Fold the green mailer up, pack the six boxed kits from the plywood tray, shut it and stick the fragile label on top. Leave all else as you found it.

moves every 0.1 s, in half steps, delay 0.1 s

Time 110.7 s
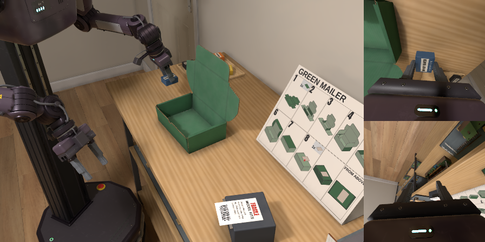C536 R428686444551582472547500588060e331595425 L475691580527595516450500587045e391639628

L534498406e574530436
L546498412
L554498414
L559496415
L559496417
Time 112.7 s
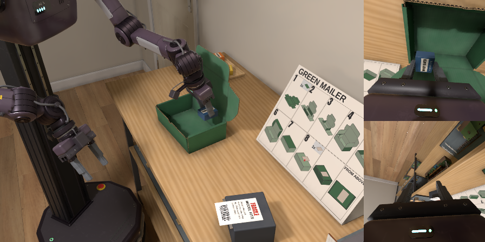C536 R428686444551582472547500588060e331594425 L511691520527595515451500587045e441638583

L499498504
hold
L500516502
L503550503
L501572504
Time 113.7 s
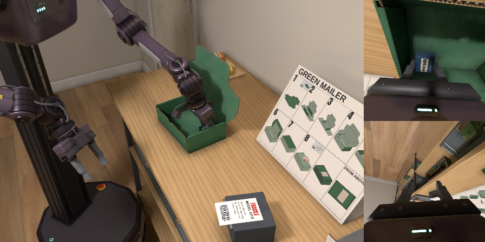C536 R428686444551582472547500588060e331594425 L511712521527595515451500587045e443636582

L498500502
hold
hold
hold
L498480502
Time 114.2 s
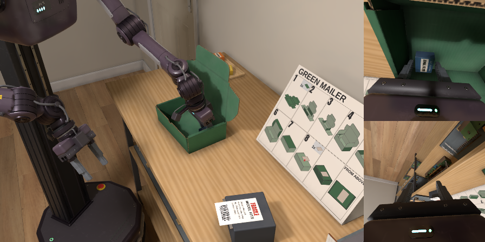C536 R428686444551582472547500588060e331594425 L511713521527595515451500587052e443636582

L499450504
L496426509500498500511
L489412513
L471426533
L451458562500498500500
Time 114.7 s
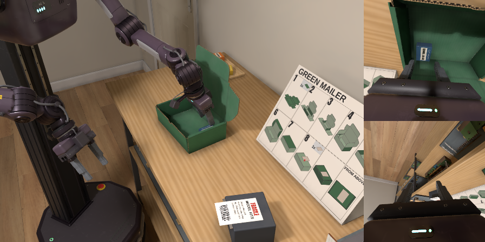C536 R428686444551582472547500588060e331594425 L509696523528595515451501587052e438640588

L439484584
L437494592500496500500
L435496595
L434498591502496502500e429510559
L435498586
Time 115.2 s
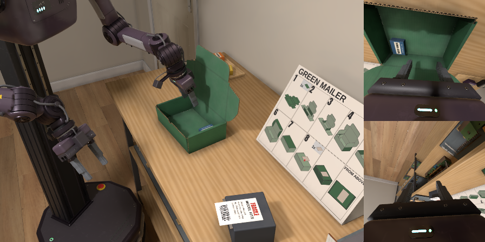C536 R428686444551582472547500588060e331594425 L494692543528595515449501586063e423645605

L438496588500496502500
L441496591500494500500
L447496592500490500500
L458498598500482502500
L474500604500474502500
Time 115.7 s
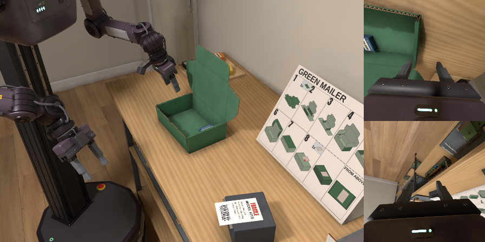C536 R428686444551582472547500588060e331594425 L478691568526595516445501583063e401643622

L488500603502470500500
L499500597502466500500
L514500587500464500500
L522502581500464500500
L531504573502464500500
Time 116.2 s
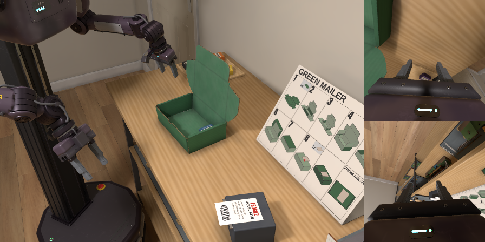C536 R428686444551582472547500588060e331595425 L476691595520595523423501563063e386640623

L536506568502464500500
L541506564500464500500
L546502559500464500500
L550500558500464500500
L550502558502464500500
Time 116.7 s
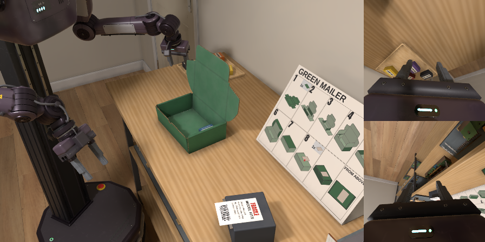C536 R428686444551582472547500588060e331595425 L486692613510595529405500533063e393644616

L550504556502464500500
L549504553500464498500
L548506551500464498500
L548510551500464500500
L543526544500470500500
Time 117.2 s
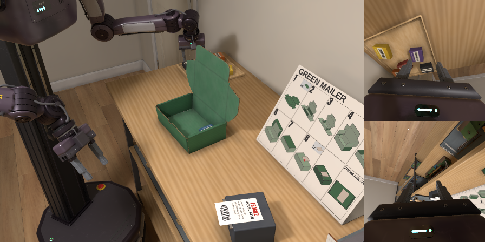C536 R428686444551582472547500588060e331595425 L501694628499595530400500498063e411645615

L527552529502482500500
L511550514502492498500
L501522506
L498502500
L496500499500500500500
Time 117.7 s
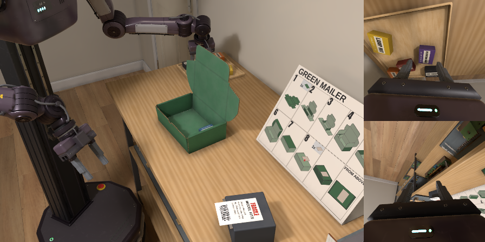C536 R429686444551582472547501588060e331594425 L508704635494595530402500481063e421643616

L498500498
hold
L497512503
L491536506
L489548507
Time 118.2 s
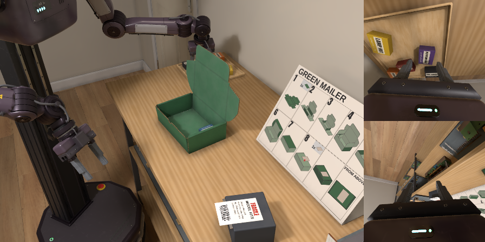C536 R428686444551582472547501588060e331594425 L507706635494595530402500481063e421643616

L490544502
L496528499
L498510498
hold
L498498500500502500478
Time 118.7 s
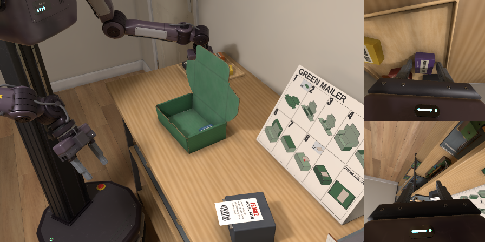C536 R428686444551582472547501588060e331594425 L506714636494595530402500481063e421643616

hold
hold
hold
hold
hold
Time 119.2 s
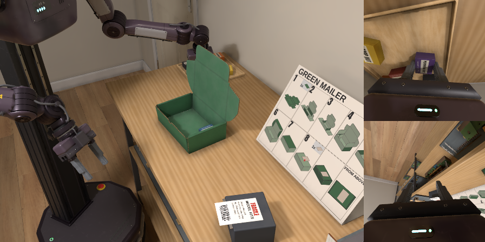C536 R428686444551582472547501588060e331594425 L506714636494595531402500482045e421643616

L498492500500500500495
L498460500
L496426499
L485420487500510500500
L470434474500522500500
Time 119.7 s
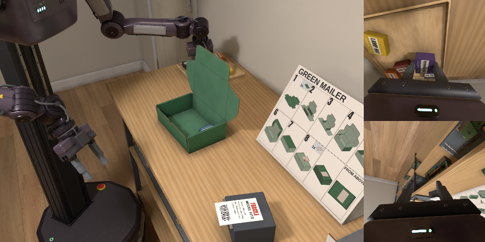C536 R429686444551582472547501588060e331594425 L506703635495595531401501483045e419644616

L459458462500528500500
L453480453500532500500
L451490447500534502500e445504492
L451492446500534502500
L453490445498534500500
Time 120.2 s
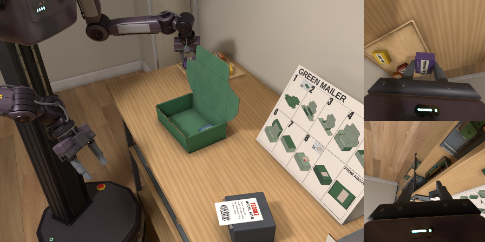C536 R428686444551582472547500588060e331594425 L494695623504595531401501513045e404645616

L455490445498534500500
L455490445500534500500
L457492446500536500500
L459494446500536500500
L460494441500534500500
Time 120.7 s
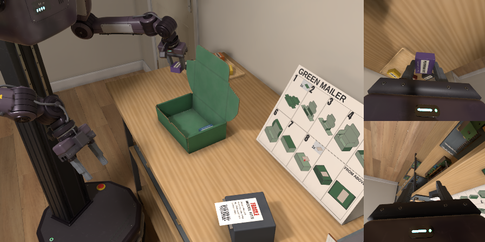C536 R428686444551582472547500588060e331595425 L481692605516595527412501548045e388642620

L467494434498534500500
L473496428498534502500
L483498424500534500500
L490500420500534500500
L499500412498532500500
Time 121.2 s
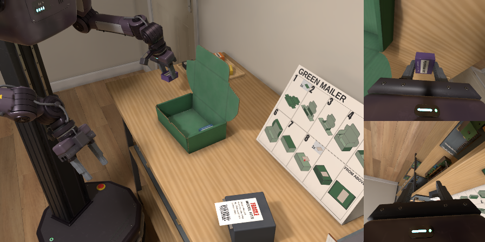C536 R428686444551582472547500588060e331595425 L475692585523595521433500574045e391640627

L511500403498528500500e557522473
L529498403498520500500
L547496409500514500500
L559496415500510500500
L562498420498506500500
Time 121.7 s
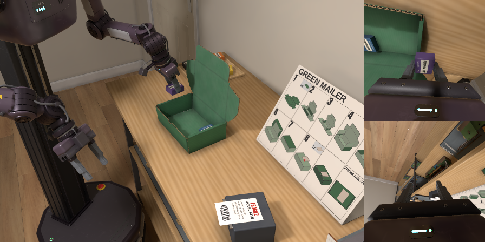C536 R428686444551582472547500588060e331595425 L483691561527595517447500585045e406645618

L563500426498504500500
L564502428498504498500
L563500426498504498500
L559496427
L537494455500502498500
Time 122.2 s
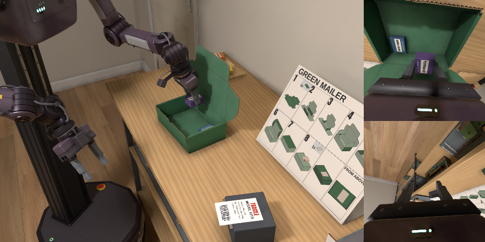C536 R428686444551582472547500588060e331594425 L503692537527595515450500587045e430644597

L509496488
hold
L497498507498500500500
L499500504
hold
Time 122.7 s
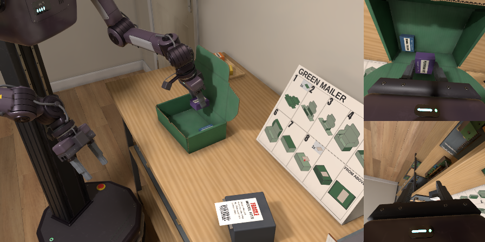C536 R428686444551582472547500588060e331594425 L504691535527595515451501587045e431643595

L498506500
L494534499
L488566501
L490578502
L497574503e521490501
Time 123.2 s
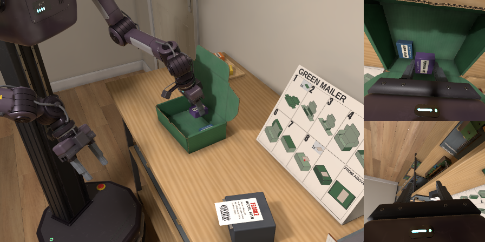C536 R428686444551582472547500588060e331594425 L503702535527595515451500587045e432643597

L498560502
L498544502500500500514
L498522502500500500506
hold
hold
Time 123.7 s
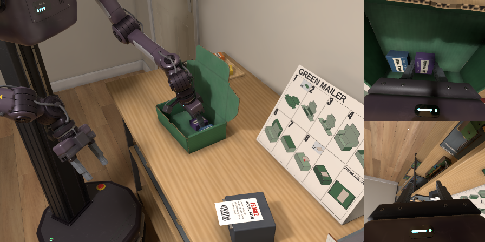C536 R428686444551582472547500588060e331594425 L503714535527595515451500587050e436641597

L497494503
L498466502
L499436504498500500522
L494416510
L483412522
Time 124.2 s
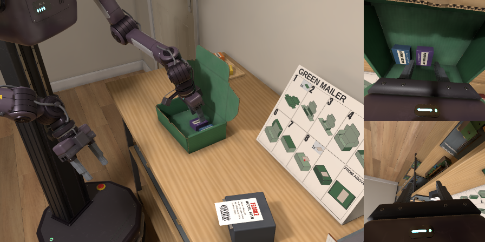C536 R428686444551582472547500588060e331594425 L502702535527595514451501587051e432643598

L464438547
L445470572502500500500
L435488582502502500500
L432492581
L432494581
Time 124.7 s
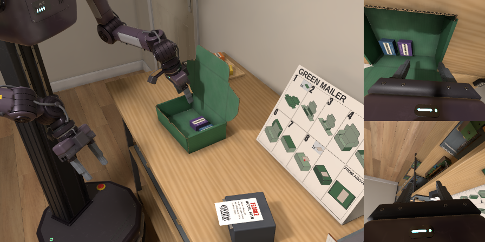C536 R428686444551582472547500588060e331594425 L487692553528595514452501588073e414646612

L435494584500502500500
L445494592500504502500e418482553
L457494598502506502500e415478542
L474498602502510500500e420476528
L493500604500512500500e424480507
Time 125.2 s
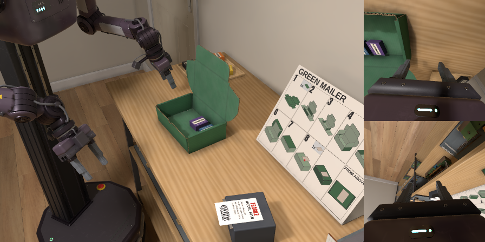C536 R428686444551582472547500588060e331595425 L475691576528595513456500590073e395641625

L513500604500514500500e438496471
L531500602502516500500
L549506591502516500500
L565508580500514500500
L577504567500514500500
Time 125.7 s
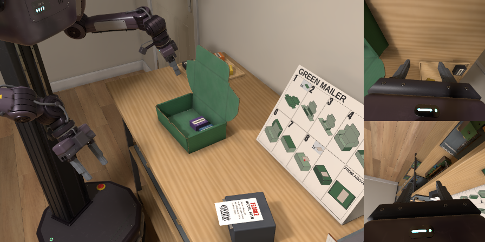C536 R428686444551582472547500588060e331595425 L485692604530595508471501596073e385644613

L584502555500514500500
L592502551502512500500
L593502551502512500500e597496529
L592502551500512500500e595486540
L590502552500512500500e591480541
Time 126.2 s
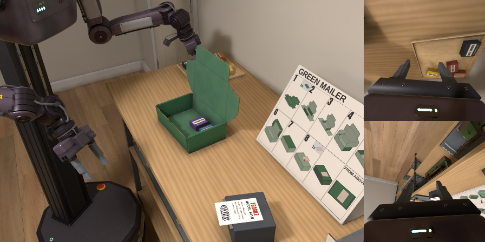C536 R428686444551582472547500588060e331594425 L510693619530595504484501599073e411645614

L589502548502514498500
L590502543502514498500
L590504543500512500500
L585512540500512500500
L558534530
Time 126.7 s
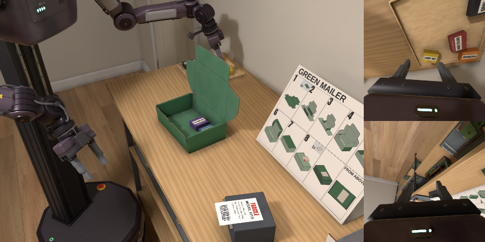C536 R428686444551582472547501588060e331594425 L533695630530595501495501600073e430638622

L526552517502504498500
L506538507
hold
hold
hold
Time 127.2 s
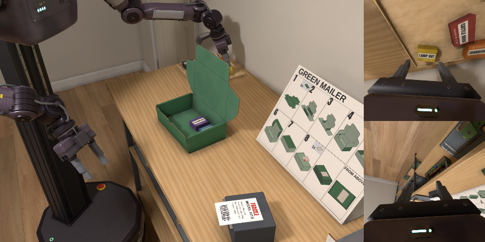C536 R428686444551582472547501588060e331594425 L540703633531595500499500600073e439632625

hold
hold
L496498499
L495498497
hold
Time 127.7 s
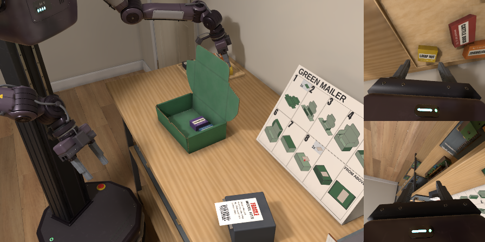C536 R429686444551582472547501588060e331594425 L539704633531595500499500600073e438633625

hold
hold
L500520508
L502542516
L501546512
L497536507
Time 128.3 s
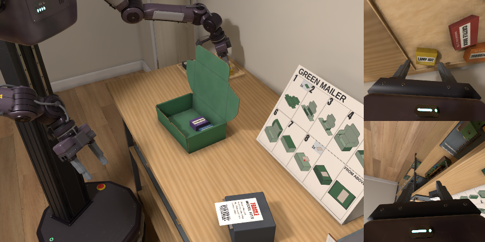C536 R428686444551582472547501588060e331594425 L540710635531595500498500600073e441631625

L497518503
hold
L496496499
L496498499500500500478
hold
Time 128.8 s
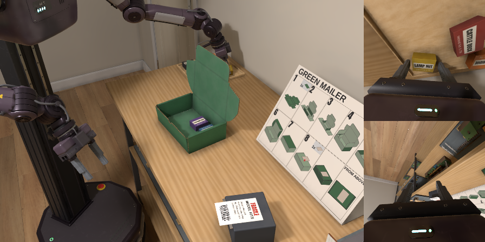C536 R428686444551582472547501588060e331594425 L540714636531595500498500600073e441631625

hold
hold
hold
hold
L496490501500500500495
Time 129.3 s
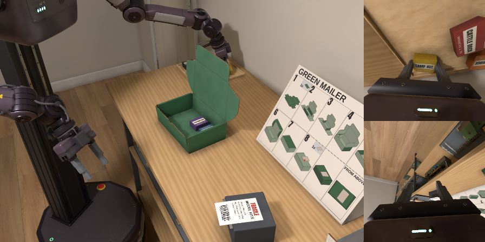C536 R428686444551582472547501588060e331594425 L540714635531595500498500600055e441631624

L496456501
L491422498
L475418489500498500500
L455432475498494500500
L433458460498490500500
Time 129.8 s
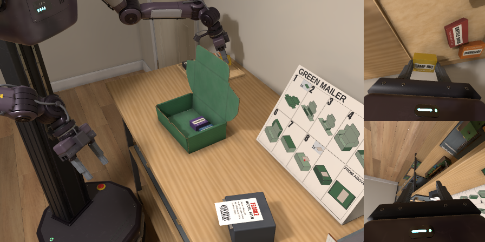C536 R428686444551582472547501588060e331594425 L535697633531595501496501600054e433635625

L419478451500488500500
L412488448500486500500
L411490450500486502500
L409492453500488502500
L410496455498488500500
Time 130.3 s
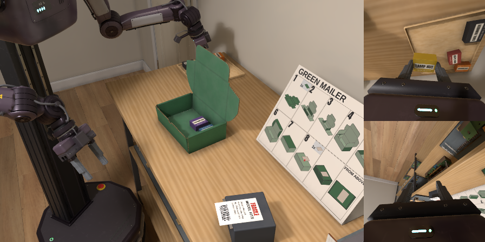C536 R428686444551582472547501588060e331595425 L514693621531595505485500599054e416644618

L407496453498486500500
L405494454500486500500
L405494452500488500500
L409494451500488502500
L417494443500486500500
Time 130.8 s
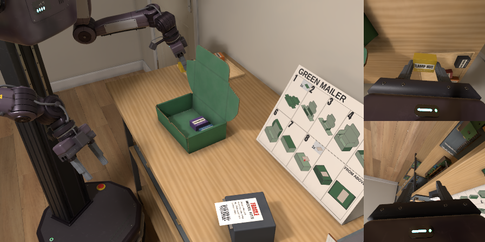C536 R428686444551582472547500588060e331595425 L488692608530595508473500596054e391645612

L427496430498484500500
L445498418498486500500
L465498408498486500500
L482502404498486500500
L501502403498488500500
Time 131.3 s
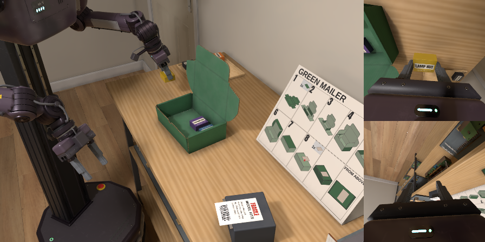C536 R428686444551582472547500588060e331595425 L473691585529595512459500591054e383638627

L520500407500490500500
L537498410500492500500
L553498418498494500500
L565498426
L568496429500498500500
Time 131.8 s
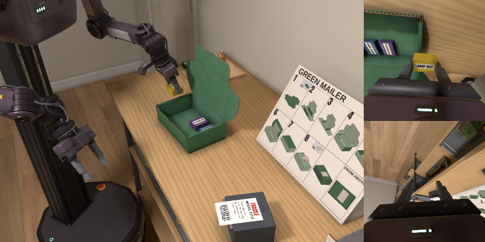C536 R428686444551582472547500588060e331595425 L485691558527595515451500587054e410645615

L561496435
L536498461
L510498490498500498500
hold
hold
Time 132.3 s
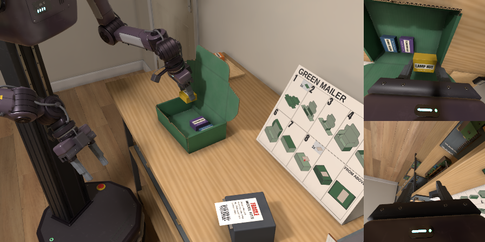C536 R428686444551582472547500588060e331594425 L494691548527595515451500587054e419646607

hold
hold
L503500503
L503500503
L501500504
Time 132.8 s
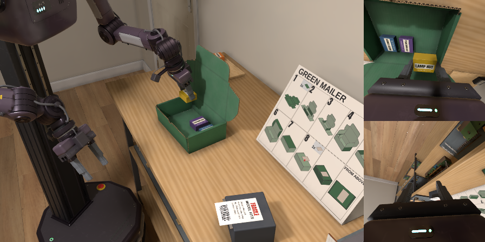C536 R428686444551582472547500588060e331595425 L494691549527595515451500587054e419646607

hold
hold
hold
L500536502
L502572502
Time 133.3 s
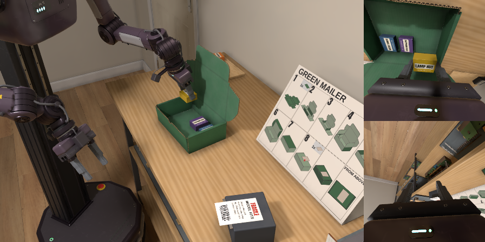C536 R428686444551582472547500588060e331594425 L494692549527595515451501587054e419646607

L501582506
L501576506e527490510
L499562504e526490504
L499544504498500500514
L498522502498500500507
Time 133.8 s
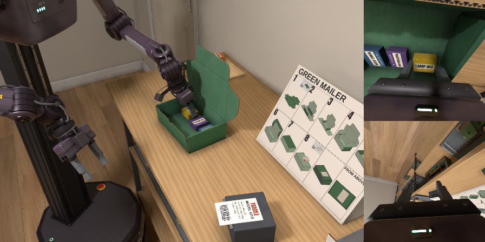C536 R428686444551582472547500588060e331594425 L495712550527595515450500587054e426643611

hold
hold
L498496502
L498472500
L496444501
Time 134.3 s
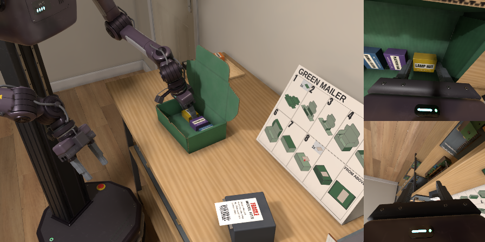C536 R428686444551582472547500588060e331594425 L495713550527595515451500587061e426643611

L493422504
L485414514
L462434539
L440462563
L432484573502502500500
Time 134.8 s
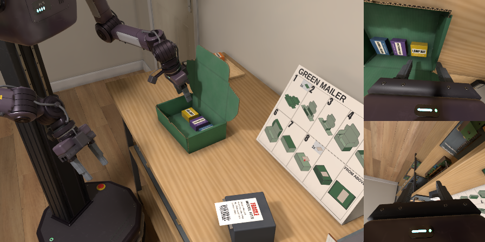C536 R428686444551582472547500588060e331594425 L487694557527595514451501587061e411645615

L433496577
L445496584
L461492589500502500500
L476492596500504500500
L492494600
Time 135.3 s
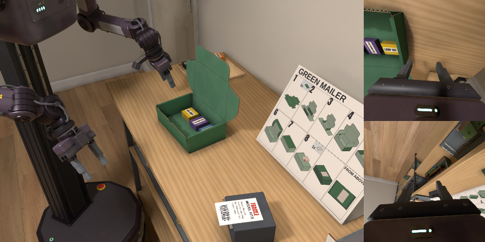C536 R428686444551582472547500588060e331594425 L474692580528595514453501588061e390638629

L508496599500504502500
L520500596e459514448
L524504595502504500500e485516452
L528504596502504500500e499518451
L526506599500504500500e515520449
